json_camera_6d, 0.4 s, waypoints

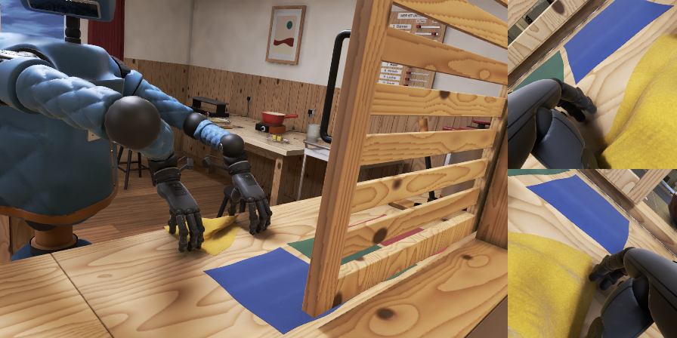R -173 164 963, -11 96 25, 67 26 -70, 81, tips 17 -2 123, 28 96 124, 6 96 124, -17 94 122. L -27 149 1096, -11 96 25, -67 -26 70, 85, tips 17 7 122, 28 -94 125, 6 -94 124, -17 -94 121. Camera 439, 12 -96 -25
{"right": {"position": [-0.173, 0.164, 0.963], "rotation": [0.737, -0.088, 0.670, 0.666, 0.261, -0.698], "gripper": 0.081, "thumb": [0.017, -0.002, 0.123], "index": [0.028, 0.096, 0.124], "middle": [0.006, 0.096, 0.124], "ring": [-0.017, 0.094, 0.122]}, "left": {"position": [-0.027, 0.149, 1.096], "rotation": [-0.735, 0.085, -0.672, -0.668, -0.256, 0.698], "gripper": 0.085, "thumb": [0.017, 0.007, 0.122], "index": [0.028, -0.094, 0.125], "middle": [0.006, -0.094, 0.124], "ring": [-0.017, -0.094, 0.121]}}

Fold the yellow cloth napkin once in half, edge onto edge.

{"right": {"position": [-0.174, 0.166, 0.964], "rotation": [0.737, -0.087, 0.670, 0.665, 0.266, -0.698], "gripper": 0.075, "thumb": [0.016, 0.002, 0.124], "index": [0.027, 0.094, 0.125], "middle": [0.006, 0.093, 0.125], "ring": [-0.017, 0.094, 0.122]}, "left": {"position": [-0.028, 0.150, 1.096], "rotation": [-0.735, 0.082, -0.673, -0.668, -0.260, 0.698], "gripper": 0.064, "thumb": [0.017, -0.003, 0.124], "index": [0.028, -0.094, 0.125], "middle": [0.006, -0.094, 0.124], "ring": [-0.017, -0.094, 0.121]}}
